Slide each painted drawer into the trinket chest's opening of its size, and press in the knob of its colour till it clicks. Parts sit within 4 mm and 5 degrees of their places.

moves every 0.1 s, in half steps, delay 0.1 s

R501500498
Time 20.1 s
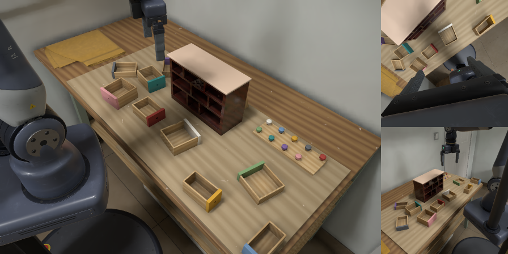C546 R478595417500600500536500407110e421515358

R501504498
R499514497e500514500
R498526499e498530499
R500540500e500540500
R501550498e502542501
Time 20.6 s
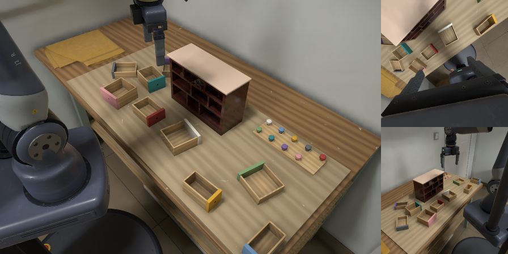C546 R478601417500600500536500407110e421520358

R501550498e502542501
R501542498e500542500
R500540500e500542500
R501542498e500542500
R501540498e500542500
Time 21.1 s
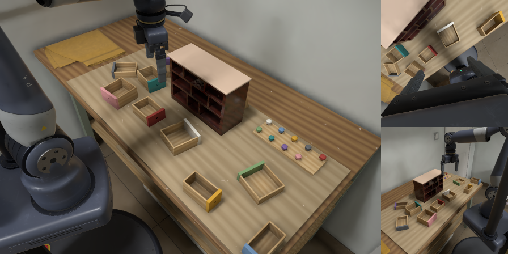C546 R478613417500600500536500407110e421532358

R499540497e500542500
R498538499e498542499
R500540500e500542500
R501540498e500542500
R501536498e498542499
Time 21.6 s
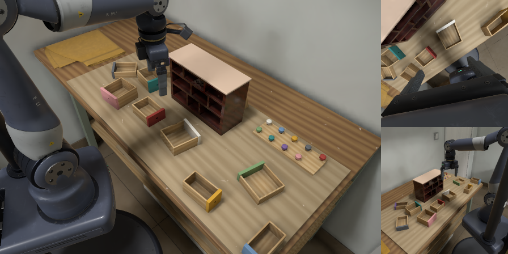C546 R478625417500600500536500407110e421543358

R501524498e497538497
R500512500
R499502497
hold
hold
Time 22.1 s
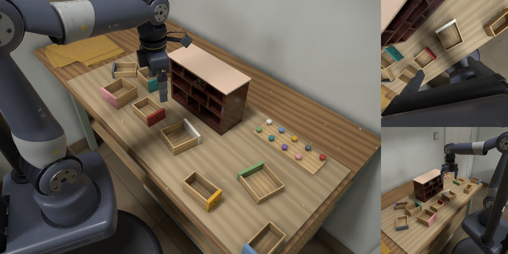C546 R478628416500600500536500407110e420548358

hold
R502492501503488499480
R503488503505472498500
R504502510510452498500
R506522518514432497500
R504540521517422496500
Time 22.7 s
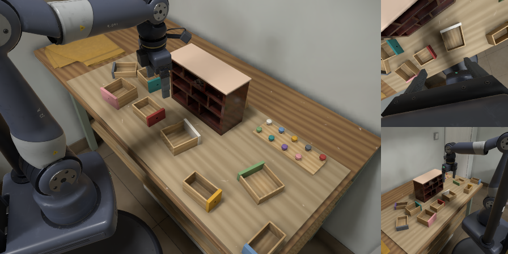C546 R478628418501600506560504420090e420548358

R502548522517418496500
R496552524517418496500
R493556527517418496500
R488558528518418494500
R485556526519420495500
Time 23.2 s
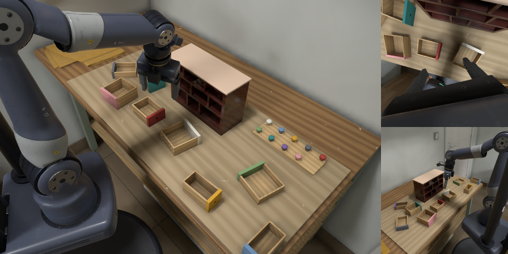C546 R477643427493598521599509493090e426549363

R480556526519418497500
R480556526517418496500
R479556524515426495500
R482550518512440496500
R489542511510460498500
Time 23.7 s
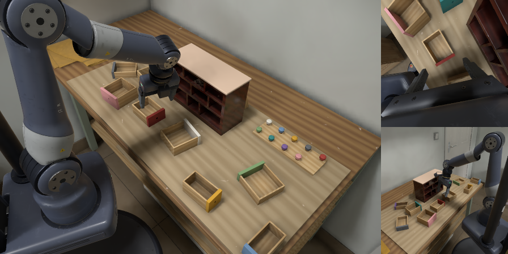C546 R472657433480595525583503555090e436551372

R496532505507478499500
R497518501
R498506499500498500500
hold
hold
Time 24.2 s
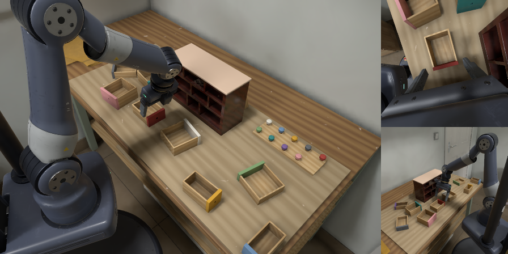C546 R471663434477594525574500567090e439553375

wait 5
R499498497
hold
hold
hold
R499510497
R499524497
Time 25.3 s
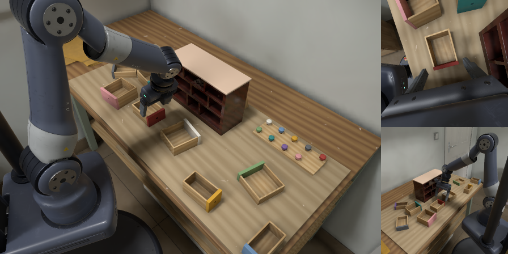C546 R471663434477594525574500567090e439553375

R499534497
R501538498
R503536499
R501528498
R501516498
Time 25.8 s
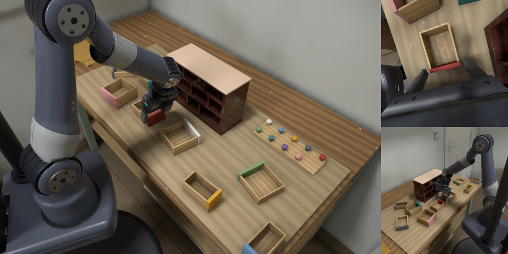C546 R471673434477594525574500567090e444555380

hold
hold
hold
R498498499500500500460
R498498499500500500460
R501498498500500500460
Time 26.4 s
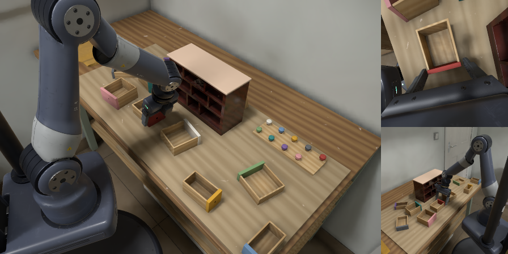C546 R471674434477594525574500567078e444555380

R501500498500500500460
R501500498500500500490
R498500499500500500490
R499490497500504500490
R500476496498514499500
R505458489493530497500
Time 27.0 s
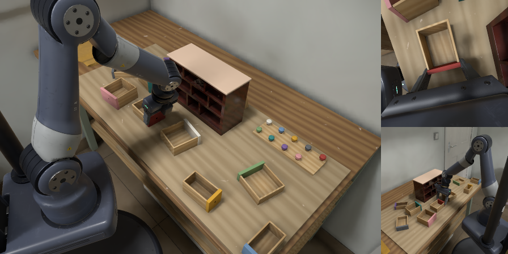C546 R471672434478594525576501565073e442554379

R514440482488552497500
R522434474488568497500
R526438470489576495500
R529448467493580495500
R531458467498582495500
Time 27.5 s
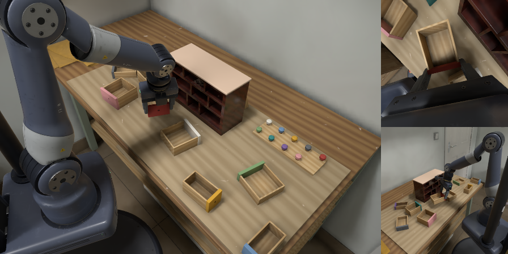C546 R477656427498597524600501506073e429549366

R533470468502584494500
R534480471505582493500
R533490477509576495500
R530498484513568495500
R528502494510552496500
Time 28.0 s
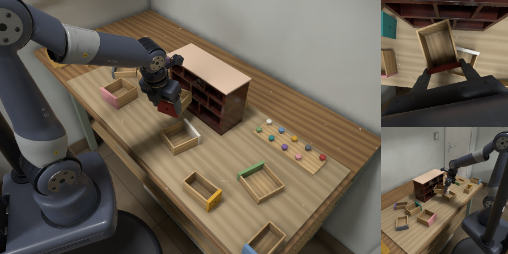C546 R485651421518596523582499443073e423548360

R525504502508532497500
R521504507505516498500
hold
hold
hold
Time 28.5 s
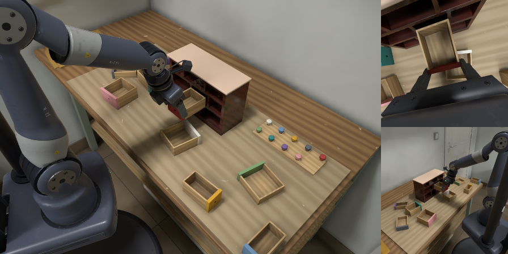C546 R490652421525594524568500427073e424548361

hold
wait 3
R503498503
R505498509497500501500
R510498513
R517498516
